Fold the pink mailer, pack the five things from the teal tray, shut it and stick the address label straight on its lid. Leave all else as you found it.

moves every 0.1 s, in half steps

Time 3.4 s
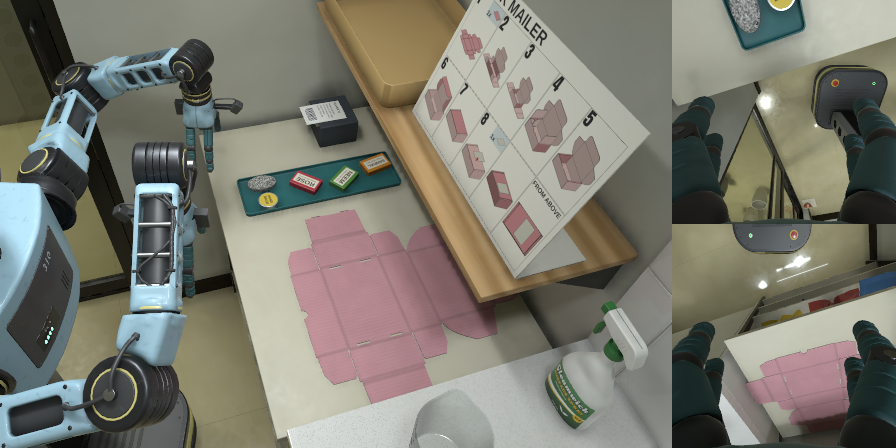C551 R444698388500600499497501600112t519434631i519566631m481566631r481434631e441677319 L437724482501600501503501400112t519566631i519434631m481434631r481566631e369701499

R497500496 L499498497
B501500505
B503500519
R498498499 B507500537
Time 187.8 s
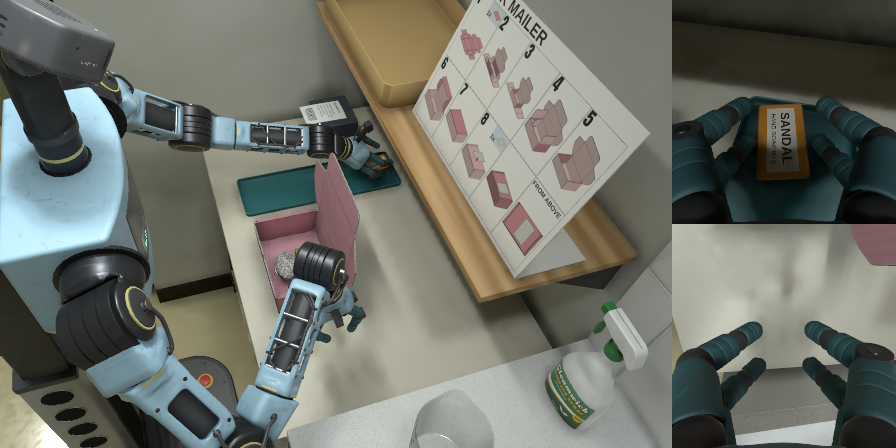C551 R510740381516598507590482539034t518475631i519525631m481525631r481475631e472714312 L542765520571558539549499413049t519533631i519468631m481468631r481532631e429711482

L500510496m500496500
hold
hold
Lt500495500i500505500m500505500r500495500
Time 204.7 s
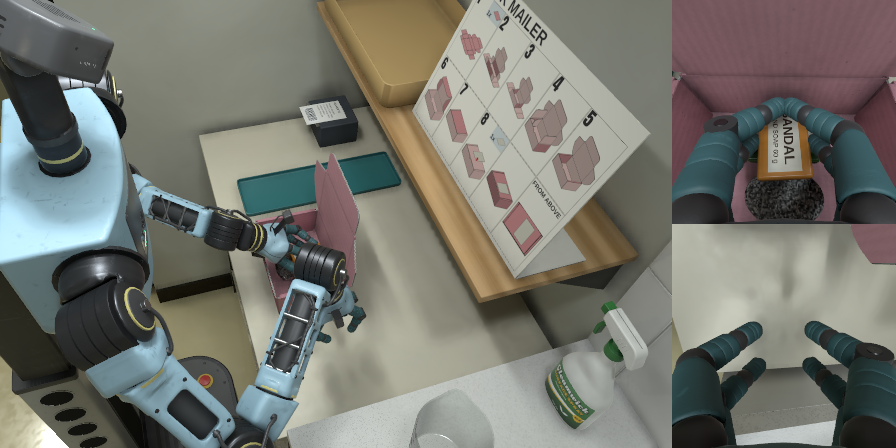C551 R510740381516598507590482539034t518475631i519525631m481525631r481475631e472713312 L497757437577558526533499406000t519506630i519495631m481471631r481529631e386728459

Lt500523502i500473501m500494500r500506500
Lt500527501i500468501m500491500r500509500
Lt500524500i500471501m500490500r500510500
Lm500493500r500507500
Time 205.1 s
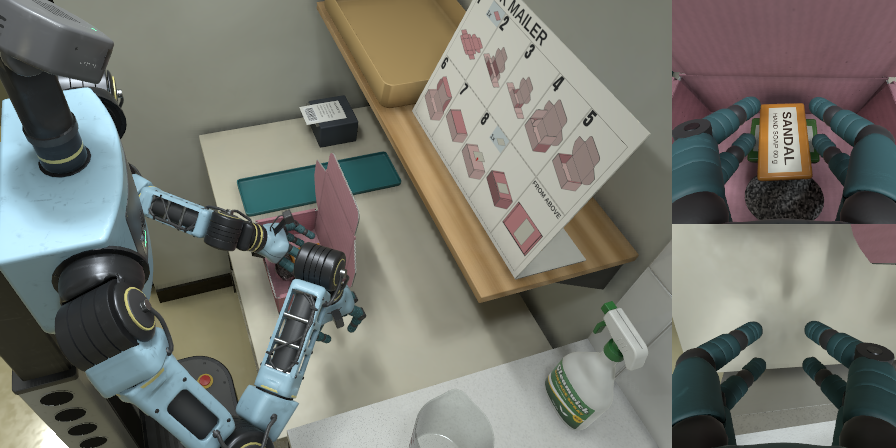C551 R510740381516598507590482539034t518475631i519525631m481525631r481475631e472713312 L497757437577558526533499406047t519532631i519469632m481464631r481536631e386728459

Lm500497500r500503500
hold
Li500499500
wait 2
L498476499
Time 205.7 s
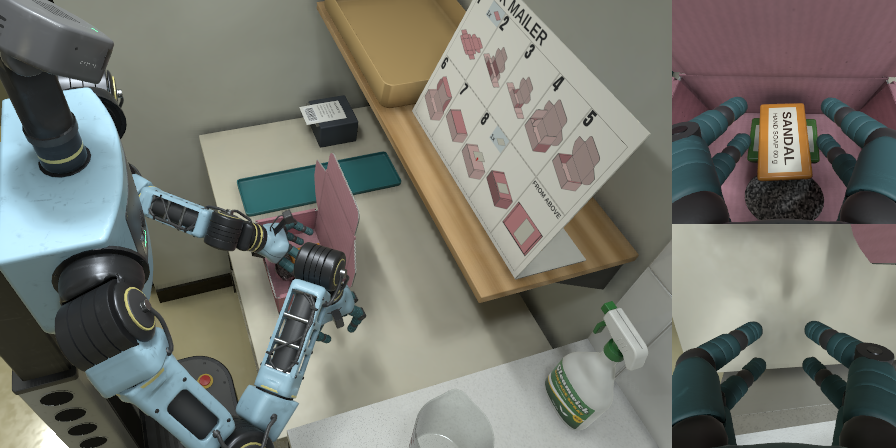C551 R510740381516598507590482539034t518475631i519525631m481525631r481475631e472713312 L497757437577558526533499406061t519538631i519462631m481461631r481539631e386728459

L497452501501504503500
L489430504502522519500e521496534
R496500503504500502500t500494500i500506500m500506500r500494500 L481424509503544537500e539490563
R487506518515500511500t500482500i500518500m500518500r500482500e501496489 L470430526504562553500e551478588
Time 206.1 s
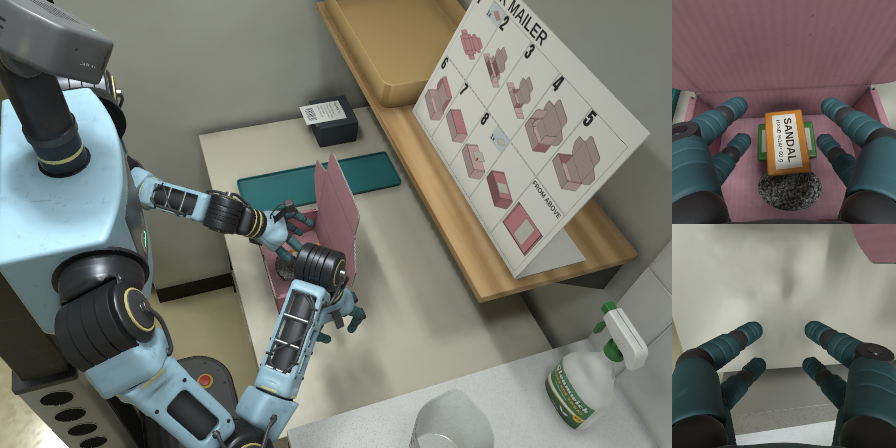C551 R510740381516598508590482539036t518474631i519526631m481526631r481474631e472714312 L496747438574565519524502403061t519539631i519462631m481461631r481539631e389728464

R475512535531502523500t500478500i500522500m500522500r500478500e492500485 L460442543505570560500t500494500i500506500m500506500r500494500e555468599
R464518547543502531500e476508484 L454456560504574562500t500488500i500512500m500512500r500488500
R458520556552502535500 L453468573504576562500t500488500i500512500m500512500r500488500
R456520557555502539500r500495500 L451478585500578555500t500493500i500507500m500508500r500492500
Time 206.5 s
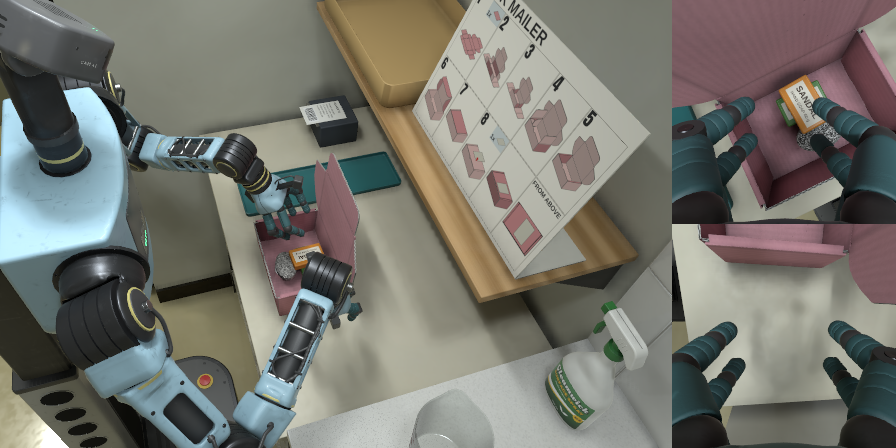C551 R505743389501596528593489536077t518453631i519546631m481546631r481454631e469715310 L489741445550586495481506402043t519529631i519470631m481469631r481531631e397721480

R457522559555504539500 L451486594496580542500t500496499i500507498m500507499r500493499
R462524557544502529500 L454492602483576512500t500497500i500504500m500504500r500496500e450448569
R466526557532502522500 L456498608469570481500t500496500i500507499m500507499r500494499e403454547
R474528550 L463506611458564458500t500491498i500515496m500514496r500486496e390466523
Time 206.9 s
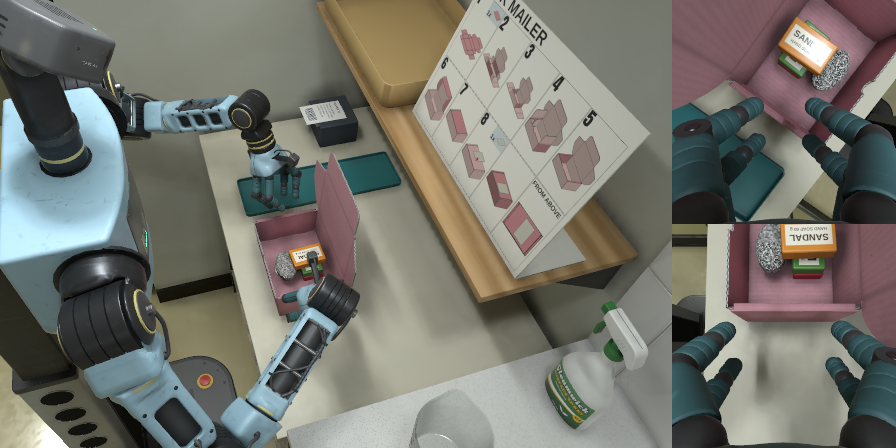C551 R498747399484584552594498533079t518452631i519547631m481547631r481452631e462719312 L480740460531590471440495420032t519524631i519476631m481476631r481525631e391713492

R480530542 L478514613452558447500t500498499i500504499m500504499r500496499e418484501
R488532525 L506524609450554441500t500502501i500497501m500497501r500502501e485506491
R495534511 L537534599452550442500e553520490
R499532502 L572540582463536452500i500494502r500505502
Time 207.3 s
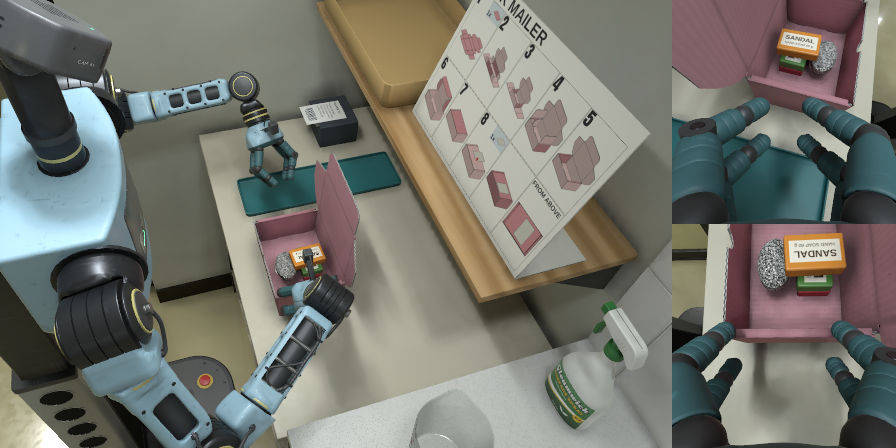C551 R495752405482582554595499533079t518452631i519547631m481547631r481452631e460722315 L479742478540565435415499447028t519523631i519479630m481478630r481521630e385712492

R501528498 L596540563479522466500
R499524497 L609532549491506481500
R497526496 L606522539501496489500
R497526496i500501500 L577512525503492495500
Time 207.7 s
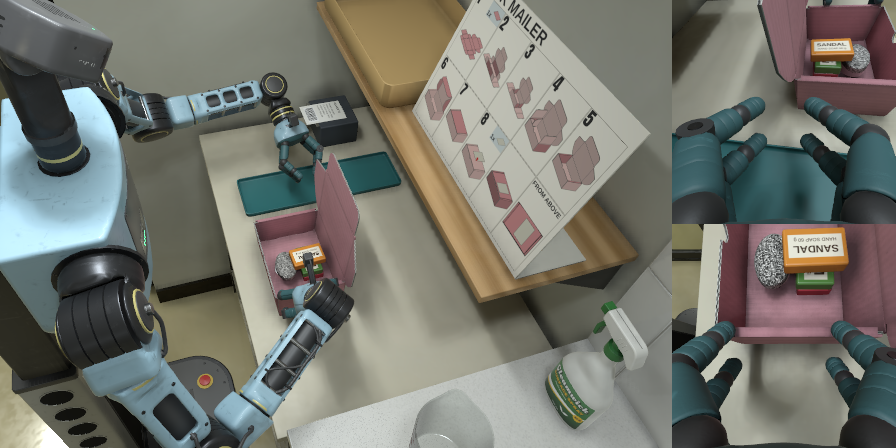C551 R496755405482581555594498533079t519452631i519547631m481547631r481452631e459722315 L496748488543550425411508454032t519524631i519476631m481476631r481524631e406712492

Ri500501500
hold
L504502500
Rt498500501i500502501
